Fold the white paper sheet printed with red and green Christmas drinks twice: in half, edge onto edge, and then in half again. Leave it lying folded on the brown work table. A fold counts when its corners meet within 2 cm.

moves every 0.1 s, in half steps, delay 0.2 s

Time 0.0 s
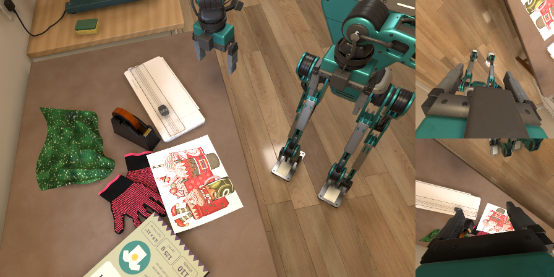C558 R493664413500600500582500443094e498580481 L561652365500600500418500557094e623606326

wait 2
R494500497499498501500
R486500494496498504500
R480500492493496507500
R472500489489494508500
R463500486486492511500
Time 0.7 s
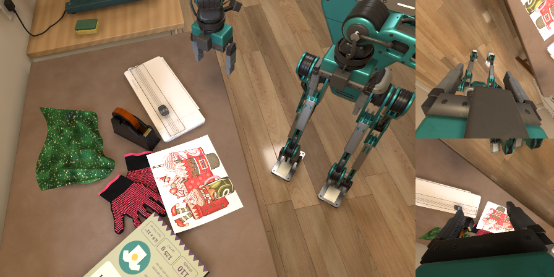C558 R491664412498600497583500444094e497580481 L561652365500600500418500557094e623606326

R455498483484488516500
R449496480483486520500
R442492479480484523500e500512520
R438490477479482524500
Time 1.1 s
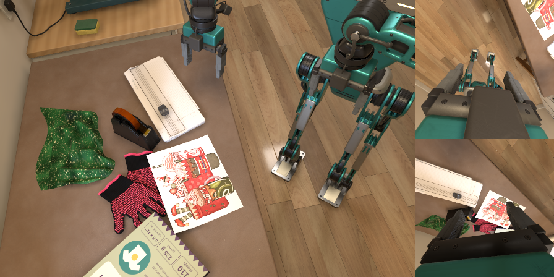C558 R482664409489598486587503450094e497583484 L561652365500600500418500557094e623606326

R434486476479480530500
R431484476479478533500
R429480475479476535500
R429476475479472538500
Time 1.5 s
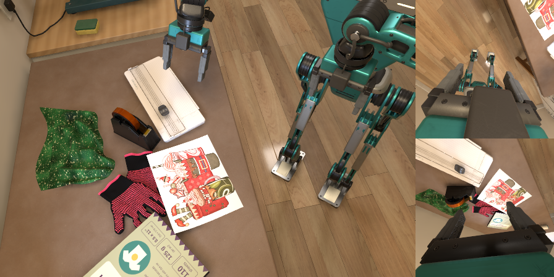C558 R468661403473591467592514462094e496587489 L561652365500600500418500557094e623605326

R434474476482470541500
R439472476483468545500
R446472475484466549500
R455472475486464551500
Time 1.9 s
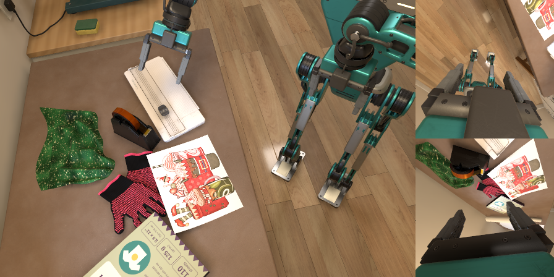C558 R453656398458573447591537479094e495594495 L561652365500600500418500557094e623606326

R463472475487462552500
R475472472490460555500
R483472469490460555500
R493472467490460555500
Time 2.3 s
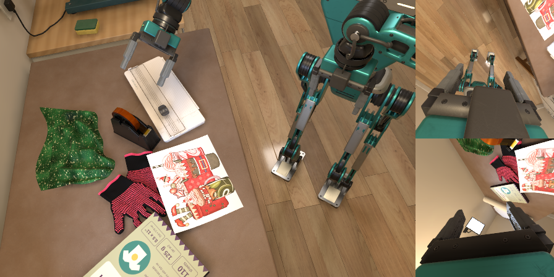C558 R444649392452548426573569498094e494603499 L561652365500600500418500557094e623605326

R503472466487460555500
R511474463487460555500
R521484462490460555500
R531496463493460552500
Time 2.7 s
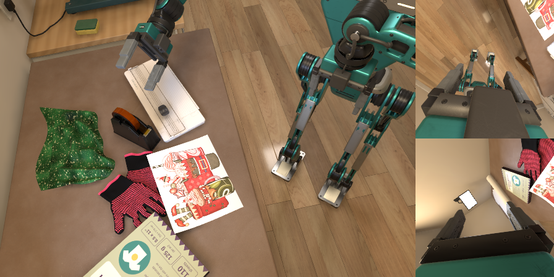C558 R443643384463521409536593508094e492616501 L561652365500600500418500557094e623605326

R540508463497460551500
R550524462501458552500
R557540463504456552500
R561552465508454551500
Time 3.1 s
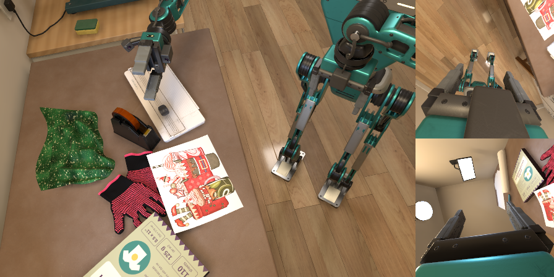C558 R451643376488507401493599508094e489630498 L561652365500600500418500557094e623605326

R562564466514456551500
R561576467518456550500
R557582472520456548500e492540449
R551586477523456545500e493540445
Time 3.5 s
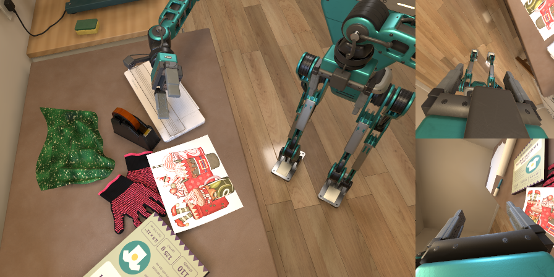C558 R465656368519516403452588505094e487642489 L561652365500600500418500557094e623605326

R545590483525458545500e493532445
R538590487527460544500e494524443
R528586492528460542500e496518442
R518578496530462541500e496514442
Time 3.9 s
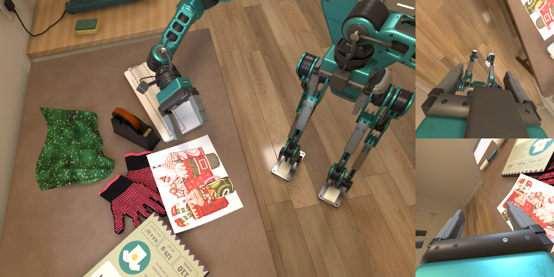C558 R476676363539542418423564497094e485650477 L561652365500600500418500557094e623606326

R510572501531466540500e497512443
R501564504533470538500e500508446
R494554506533472535500e501504445
R487544507531474534500e501500448
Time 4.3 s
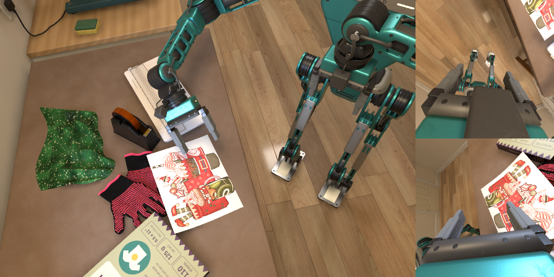C558 R480693363541571443409540485094e485654464 L561652365500600500418500557094e623606326

R483536508530476533500e501498453
R482526510528480531500e503498458
R479518510525484528500e503496460
R477510508524486524500e504494462
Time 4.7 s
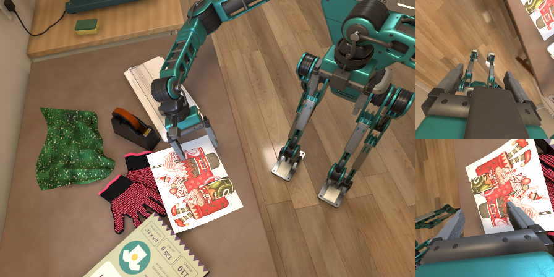C558 R477702365528591469406520473094e485654453 L561652365500600500418500557094e623606326

R479506507523488523500e504494465
R480500506520490520500e504494467
R482498504517492517500e504496473
R486496503514494514500e504496479
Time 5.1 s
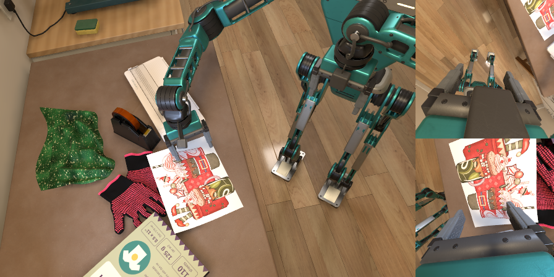C558 R472704366512599488406508466094e486653444 L561652365500600500418500557094e623605326

R487496504511496514500e501496484
R492496503507496510500e501498487
R496498501506498506500
hold
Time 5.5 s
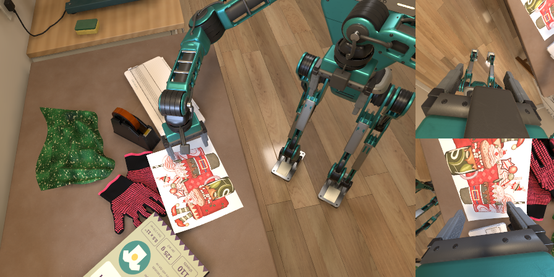C558 R469703367501600498407501462094e487652440 L561652365500600500418500557094e623606326

hold
hold
R503544503500500500472
R503586506
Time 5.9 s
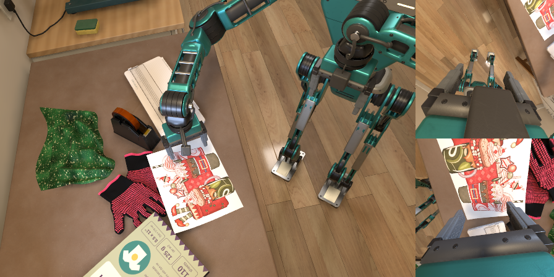C558 R468703367500600500408500462094e487652438 L561652365500600500418500557094e623606326

R503596506
R501580501
R501548501
hold
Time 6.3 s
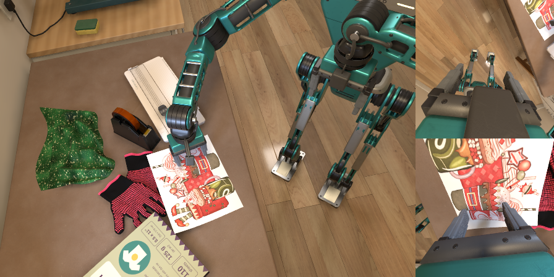C558 R469720368500600500407500462072e490657438 L561652365500600500418500557094e623606326

hold
hold
R500500500
R500504500
R500510500
